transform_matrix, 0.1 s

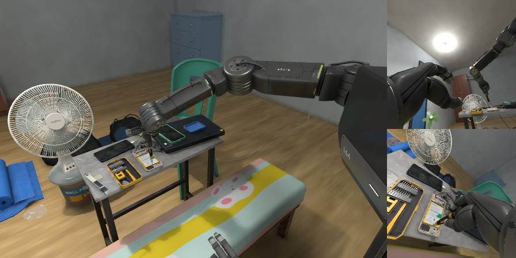R 672 -296 106, -2 -7 -100, 47 -88 5, 6, tips 13 30 104, 20 48 105, 5 49 105, -8 36 46, -19 35 42. L 399 83 110, 53 -82 -19, -42 -7 -90, 41, tips 12 -13 105, 20 -66 106, 5 -66 105, -8 -34 55, -18 -33 50. Camera 416 414 602, 11 -86 -50, -99 -12 0
right matrix: 0.882 0.471 -0.019 0.672 0.469 -0.881 -0.068 -0.296 -0.049 0.051 -0.998 0.106; gripper: 0.006; thumb: 0.013 0.030 0.104; index: 0.020 0.048 0.105; middle: 0.005 0.049 0.105; ring: -0.008 0.036 0.046; little: -0.019 0.035 0.042
left matrix: -0.732 -0.423 0.534 0.399 -0.561 -0.070 -0.825 0.083 0.386 -0.904 -0.186 0.110; gripper: 0.041; thumb: 0.012 -0.013 0.105; index: 0.020 -0.066 0.106; middle: 0.005 -0.066 0.105; ring: -0.008 -0.034 0.055; little: -0.018 -0.033 0.050

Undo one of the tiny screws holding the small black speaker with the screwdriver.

right matrix: 0.882 0.471 -0.020 0.674 0.469 -0.881 -0.068 -0.294 -0.050 0.051 -0.997 0.110; gripper: 0.000; thumb: 0.013 0.043 0.100; index: 0.018 0.042 0.103; middle: 0.005 0.042 0.101; ring: -0.008 0.035 0.047; little: -0.018 0.035 0.042
left matrix: -0.732 -0.423 0.534 0.399 -0.562 -0.069 -0.824 0.083 0.386 -0.904 -0.187 0.109; little: -0.018 -0.033 0.049
